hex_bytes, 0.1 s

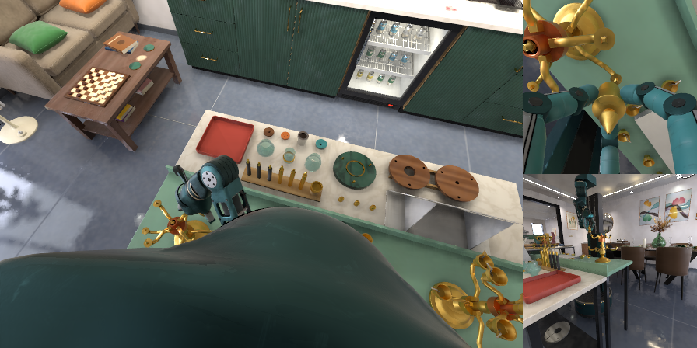R -176 661 220, -7 100 2, 99 7 15, 26, tips 0 -22 152, 18 10 152, -19 11 151. Base. Camera 1719, 0 89 46, 100 0 0

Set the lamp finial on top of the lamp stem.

80071F7DE81080376CEC1800800800800800800800800800800800800
